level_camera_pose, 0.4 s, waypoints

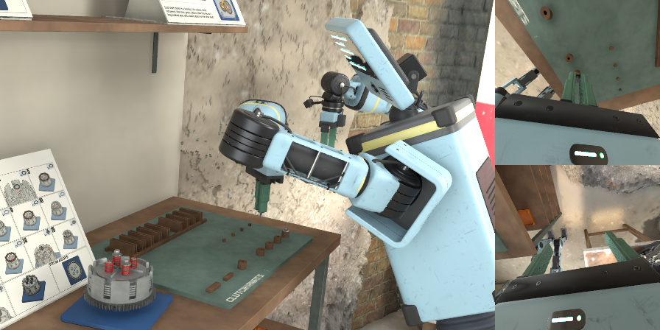R 292 411 2008, 0 100 0, 35 0 94, 100. L 75 473 1528, 0 100 0, -46 -1 89, 9. Base. Camera 602, 2 24 97, 100 -9 0
R573603752500600500535500594100 L519618632500600500454499589009 B500500500

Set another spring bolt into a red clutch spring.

L501613609500600500418500558000
